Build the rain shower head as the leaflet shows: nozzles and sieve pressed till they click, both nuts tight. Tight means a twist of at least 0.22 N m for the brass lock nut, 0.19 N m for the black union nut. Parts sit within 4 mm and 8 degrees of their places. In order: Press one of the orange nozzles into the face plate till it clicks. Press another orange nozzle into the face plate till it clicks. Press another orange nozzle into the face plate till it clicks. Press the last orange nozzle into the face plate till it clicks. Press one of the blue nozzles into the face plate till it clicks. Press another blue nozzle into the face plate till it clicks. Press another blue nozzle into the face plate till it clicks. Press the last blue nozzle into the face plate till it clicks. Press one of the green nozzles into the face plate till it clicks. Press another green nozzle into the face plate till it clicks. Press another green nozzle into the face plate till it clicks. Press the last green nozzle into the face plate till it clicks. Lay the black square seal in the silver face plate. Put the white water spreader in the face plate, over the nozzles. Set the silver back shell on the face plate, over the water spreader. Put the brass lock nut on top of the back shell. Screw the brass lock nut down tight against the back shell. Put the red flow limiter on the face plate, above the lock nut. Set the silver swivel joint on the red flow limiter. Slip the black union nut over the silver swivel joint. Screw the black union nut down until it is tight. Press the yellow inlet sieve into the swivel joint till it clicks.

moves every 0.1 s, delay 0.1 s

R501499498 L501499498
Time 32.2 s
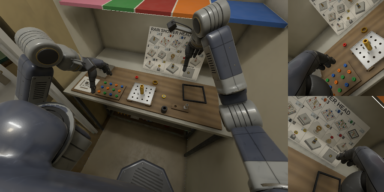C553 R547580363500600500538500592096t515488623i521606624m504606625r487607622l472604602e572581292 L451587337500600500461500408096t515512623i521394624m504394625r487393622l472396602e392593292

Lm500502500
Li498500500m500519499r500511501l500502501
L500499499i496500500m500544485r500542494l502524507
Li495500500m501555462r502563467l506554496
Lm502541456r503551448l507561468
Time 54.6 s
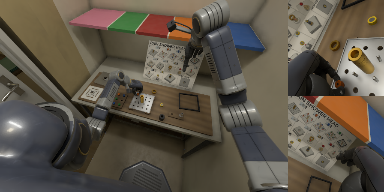C553 R548583365500600500538500592096t515488623i521606624m504606625r487607622l472604602e573584294 L486664382501600500411501454003t516466624i516440625m507455563r490457556l478458550e440628300

hold
L501500498
hold
L501500498
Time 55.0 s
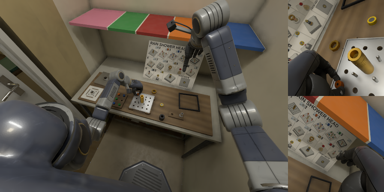C553 R548583365500600500538500592096t515488623i521606624m504606625r487607622l472604602e573584294 L486665381501600500411501454003t516467624i516441625m507455563r490457556l478458550e440628300

L501501498
L501501499
L501502499t501490497i502510497l501500501
Lt501488496i502512496
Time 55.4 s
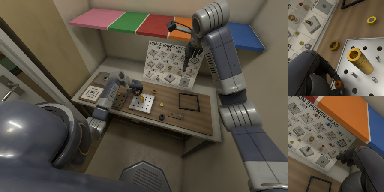C553 R548583365500600500538500592096t515488623i521606624m504606625r487607622l472604602e573584294 L486665381501600500411501454003t516467624i516441625m507455563r490457556l478458550e440628300

Lt501486496i502514496
L500503499t501484495i502516495
Lt502483494i503517493
L500503499t502482493i503518492
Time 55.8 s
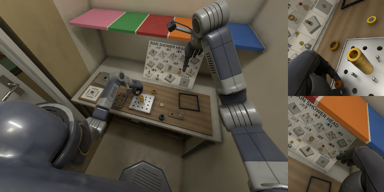C553 R548583365500600500538500592096t515488623i521606624m504606625r487607622l472604602e573584294 L486665382501600501411501454003t516466624i516441625m507455563r490457556l478458551e440628300

L500504499
Li503518493
hold
L500504498
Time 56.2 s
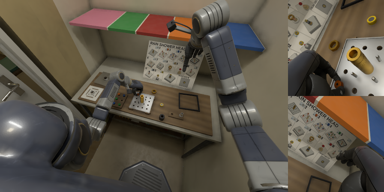C553 R548580362500600500539500592096t515488623i521606624m504606625r487607622l472604602e573581291 L487662379501600501411501455002t516466623i516442625m507455563r490457556l478458551e440625297

hold
L500499499
L500499500
hold
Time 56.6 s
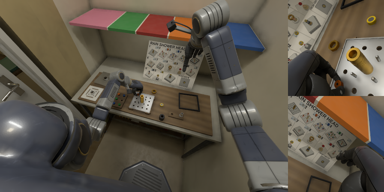C553 R548580362500600500539500592096t515488623i521606624m504606625r487607622l472604602e573581291 L487662379500600500411501455002t516466623i516441625m507455563r490457556l478458551e440625297

hold
hold
L500500499
Lt502482494i504519492
L500502499t503474489i505527487
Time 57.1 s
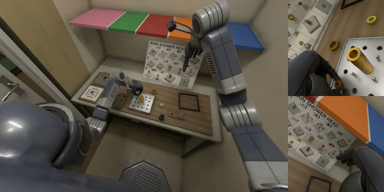C553 R548583365500600500538500592096t515488623i521606624m504606625r487607622l472604602e573584294 L486665382501600500411501454002t516466623i516441625m507455563r490457556l478458551e440628300

L500504499t503472488i505528486
L500504498
L500505499
L500505499
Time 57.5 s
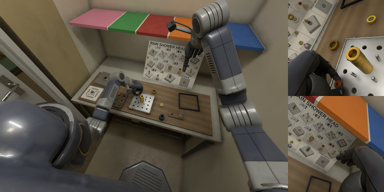C553 R548580362500600500539500592096t515488623i521606624m504606625r487607622l472604602e573581291 L487663379501600501411501455002t515466623i516442625m507455563r490457556l478458551e440625297

L500505499
hold
L500506499
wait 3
L500507499
hold
L500506499
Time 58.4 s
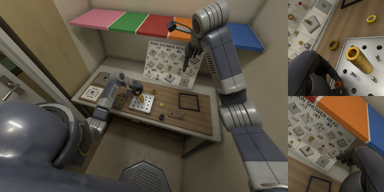C553 R548580362500600500539500592096t515488623i521606624m504606625r487607622l472604602e573581291 L487663379501600501411501455002t515466623i516442625m507455563r490457556l478458551e441625297

hold
Lt505472488i505527487
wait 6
L499503499
L499500499
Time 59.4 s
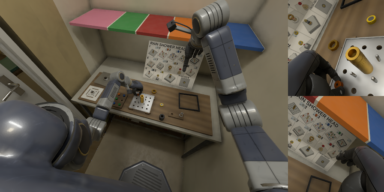C553 R548580362500600500539500592096t515488623i521606624m504606625r487607622l472604602e573581291 L487663379501600501411501455002t515466623i516443625m507455563r490457556l478458551e441625297

L500497499t505471487
L500495499
L500494499t505474489i505524489
L500494499t505472488i505526487
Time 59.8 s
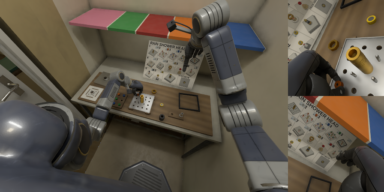C553 R548583365500600500538500592096t515488623i521606624m504606625r487607622l472604602e573584293 L486666381500600500411500455002t516466623i516442625m507455563r490457556l478458551e440628299

L500496499i505527487
L500498499
hold
hold
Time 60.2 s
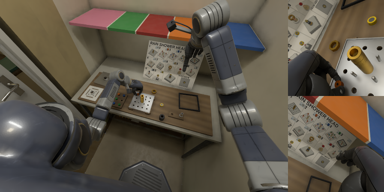C553 R548583365500600500538500592096t515488623i521606624m504606625r487607622l472604602e573584294 L486665381501600500411501454002t516466623i517442625m507455563r490457556l478458551e440628300

hold
L500499498
L500500498
hold
L500500499
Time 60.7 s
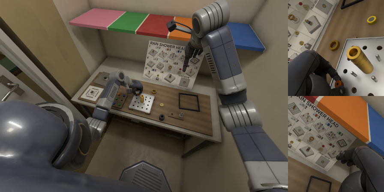C553 R548583365500600500538500592096t515488623i521606624m504606625r487607622l472604602e573584293 L486665381501600500411501454002t516465623i517442625m507455563r490457556l478458551e440628299

L500500499
L500500499
hold
hold
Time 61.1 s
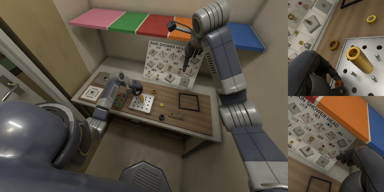C553 R548583365500600500538500592096t515488623i521606624m504606625r487607622l472604602e573584294 L486666381501600500411501454002t517465623i517442625m507455563r490457556l478458551e440628299

hold
L500500498
L500503498
L500506499t504475490i504525488
L500508499t503479492i503521491
L500510499t504476490i504523489
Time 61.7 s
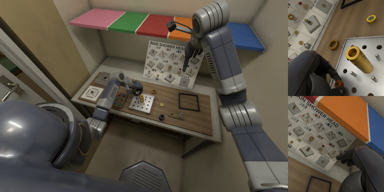C553 R548583365500600500538500592096t515488623i521606624m504606625r487607622l472604602e573584294 L486666382501600501411501454002t517466624i517442625m507455563r490457556l478458551e440628299

L499510499t504473489i505526488
L499511499t502472487i505528486
L499512499t502472488
hold
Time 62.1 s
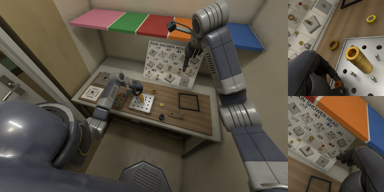C552 R552580361500600500539500592096t515488623i521606624m504606625r487607622l472604602e577581290 L491663379501600501411502455002t517466624i516442625m507455563r490457556l478458551e444625297

hold
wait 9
L500511497
hold
L500500500500500500500t501484495i502516494
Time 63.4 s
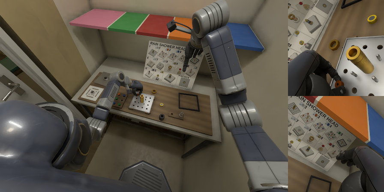C552 R552580361500600500539500592096t515488623i521606624m504606625r487607622l472604602e577581290 L491663379501600501411502455002t518466624i517443625m507455563r490457556l478458551e444625297

Lt500498500i500502500
Lt501501500i500499500
Lt500502500i500497500
Lt500503499i500496499
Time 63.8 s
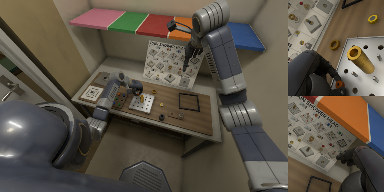C553 R548583365500600500538500592096t515488623i521606624m504606625r487607622l472604602e573584294 L486666382501600501411502454005t518468624i517441625m507455563r490457556l478458551e440628299

L500501499t499507500i499493500m500501502r500501502l500501501
Lt498510500i498490500m500501506r500503503l500502503
Lt497510501i498491501r500502506l501502506
Lt497509501i498492501m500500506r500500505l500501504
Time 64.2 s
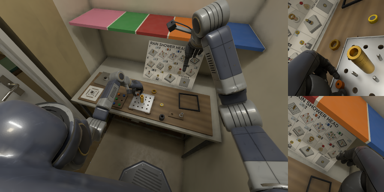C553 R548583365500600500538500592096t515488623i521606624m504606625r487607622l472604602e573584294 L486666382501600501411502454015t517474624i516433625m507456566r490459558l478459553e440628300

Lt497506501i498495500m500500506r500500503
L500502498r500500502l500500502
L500505497499500501500r500500502
L499504497t499503500m500500502r500501503l501501503
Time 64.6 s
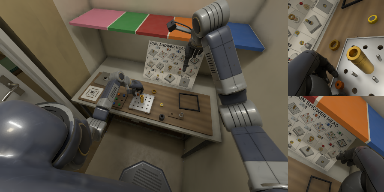C553 R548583365500600500538500592096t515488623i521606624m504606625r487607622l472604602e573584294 L486666382501600501411502454019t515477624i515429625m507456573r490459563l478460557e440628300

L499499496t501496500i501504500m499500500
L500492496t502491499i502510499m500500497r500500499l500500499
L501486498t502485497i503515497r500500497l501500497
L500486498t500503501i500498501m500500502r500500501l500500501
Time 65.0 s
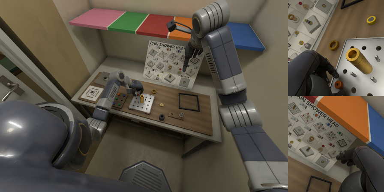C553 R548584365500600499538500592096t515488623i521606624m504606625r487607622l472604602e573584294 L486664381500600500411500454011t515471623i516434624m506456572r490460564l479461558e440628299

L500492498m500500502r500500502l500500502
Lt499510502m500500502r500500502l500500502
L501499499i499497500m500500501r500500501
hold
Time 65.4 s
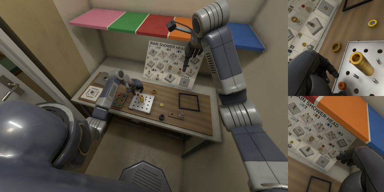C553 R548583365500600500538500592096t515488623i521606624m504606625r487607622l472604602e573584294 L486661381500600500411500454017t515476625i516430626m507457573r490460565l479461559e440628300

L496498499
L487494501
L480492502500498500500
L477493501500495500500
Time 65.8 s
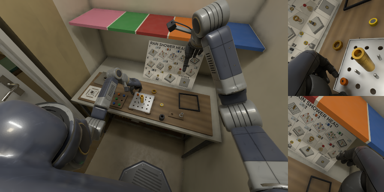C553 R548583365500600500538500592096t515488623i521606624m504606625r487607622l472604602e573584294 L482660382500600500411501454018t515477624i515430625m506457574r490460566l479461559e439628300

L478495500500491500500
L482497500500487499500
L484499501501484499500
L485499501501484500500
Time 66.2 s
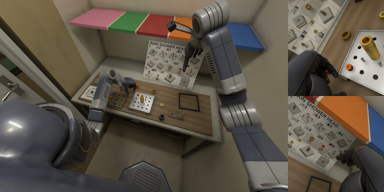C553 R548583365500600500538500592096t515488623i521606624m504606625r487607622l472604602e573584294 L473658382502600501420502440018t515477624i515430625m506457574r490460566l479461559e438629297

L485499500501484500500
L486499500501484500500
L486500499501484500500
L484499499501484500500
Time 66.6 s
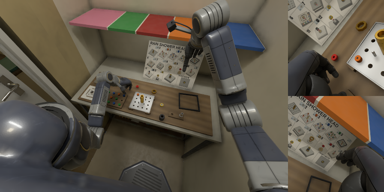C553 R548583365500600500538500592096t515488623i521606624m504606625r487607622l472604602e573584294 L466659383502600502437503422018t515477624i515430625m506457574r490460566l479461559e439632291

L483499498501485500500
L483499499501485500500
L484499499500484500500
L484499501501484499500
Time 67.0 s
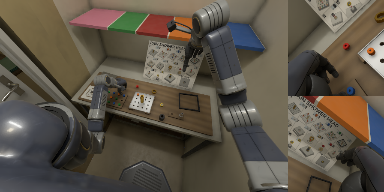C553 R548583365500600500538500592096t515488623i521606624m504606625r487607622l472604602e573584294 L459659383502600504458504409018t515477624i515430625m506457574r490460566l479461559e441634286

L484500501501484499500
L484500500500484500500
L487502500501487500500
L493509499501492500500
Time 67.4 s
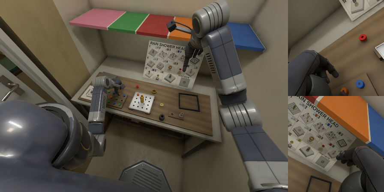C553 R548583365500600500538500592096t515488623i521606624m504606625r487607622l472604602e573584294 L452659384502600505481505402018t515477624i515430625m506457574r490460566l479461559e443635284

L497511498
L499506498500499501500
hold
hold
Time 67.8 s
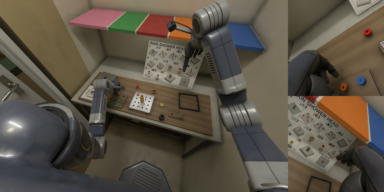C553 R548583365500600500538500592096t515488623i521606624m504606625r487607622l472604602e573584294 L450662383501600505486505401018t515477624i515430625m506457574r490460566l479461559e444635281

hold
L501502498
L502504497
L501506497
L500507498
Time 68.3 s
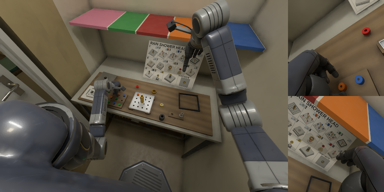C553 R548583365500600500538500592096t515488623i521606624m504606625r487607622l472604602e573584294 L450664383501600505486505401018t515477624i515430625m506457574r490460566l479461559e445635281

L499505499
L500502499
L500501499
hold
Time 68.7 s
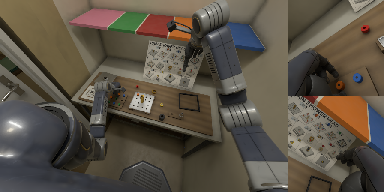C553 R548583365500600500538500592096t515488623i521606624m504606625r487607622l472604602e573584294 L450666383501600505486505401018t515477624i515430625m506457574r490460566l479461559e445636280

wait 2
Lt500494500i500505500
hold
Lt500494500i500505500
Lt500495500i500505500
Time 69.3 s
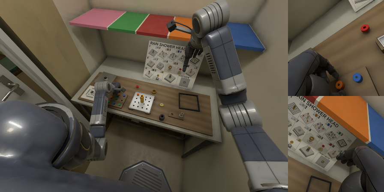C553 R548583365500600500538500592096t515488623i521606624m504606625r487607622l472604602e573584294 L450666383501600505486505401013t515473625i515433626m506457574r490460566l479461559e445636280

Lt500496500i500505500
Lt500495500i501506500
Lt500495500i501506500
Lt500495498i501505498
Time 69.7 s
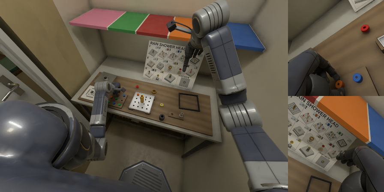C553 R548583365500600500538500592096t515488623i521606624m504606625r487607622l472604602e573584294 L450666383501600505486505401005t515468625i515438626m506457574r490460566l479461559e445636280

Lt501484494i502516494m500500498r500500498l500500498
Lt503473488i504526488m500500497r500500497
Lt504470486i505528486m500500497l501500497
Li505529486m500500497r500500497
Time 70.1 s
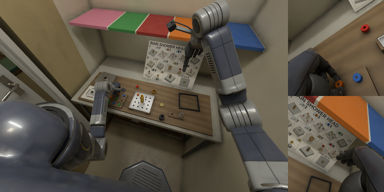C553 R548583365500600500538500592096t515488623i521606624m504606625r487607622l472604602e573584294 L450666383501600505486505401002t515466624i516440625m507456573r490460564l479461558e445636280

Lt505472488m500500497r500500497l501499497
Lt506472488m500500497
Lm500500497r500500497l500500498
Lt507471487m500500497l500500498
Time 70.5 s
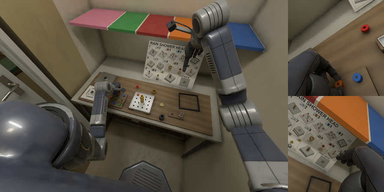C553 R548583365500600500538500592096t515488623i521606624m504606625r487607622l472604602e573584294 L450666383501600505486505401002t513465624i516440625m507456569r490460561l479460555e445636280

Lm500500497r500499497l500500498
L500498499
L500496499m500500497l500499499
L500493499
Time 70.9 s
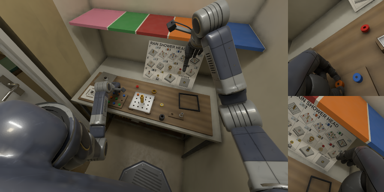C553 R548583365500600500538500592096t515488623i521606624m504606625r487607622l472604602e573584294 L450666383501600505486505401002t515466624i516441625m507456565r490459558l479460552e445636280

L500491499m500499498r499499499l500499499
L501488499
L503484498
L508485493r500499499l500499499
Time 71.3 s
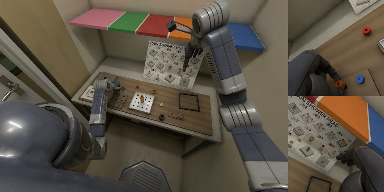C553 R548583365500600500538500592096t515488623i521606624m504606625r487607622l472604602e573584294 L450663383501600505486505401002t515466624i516441625m507456563r490459557l479459552e444635281

L516490487
L523496481
L526499477
L527500476
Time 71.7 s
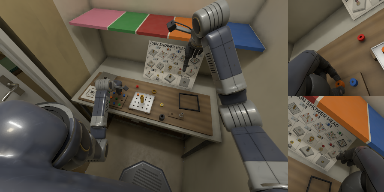C553 R548583365500600500538500592096t515488623i521606624m504606625r487607622l472604602e573584294 L456659378501600505486505401002t515466624i516441625m507455563r490458556l478458551e447636278

L527500476
L528499477
L527498477
L526499477
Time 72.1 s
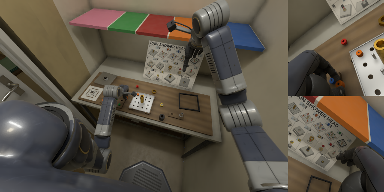C553 R548583365500600500538500592096t515488623i521606624m504606625r487607622l472604602e573584294 L467659369501600505486506401002t515466624i516441625m507455563r490458556l478458551e451637269

L526500477
L520505482500499500500
L511511490
L504512495
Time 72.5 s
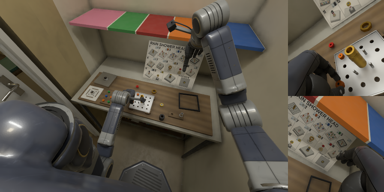C553 R548583365500600500538500592096t515488623i521606624m504606625r487607622l472604602e573584294 L478659360501600506486506401002t515466624i516441625m507455563r490458556l478458551e453637262

hold
hold
hold
L500499499
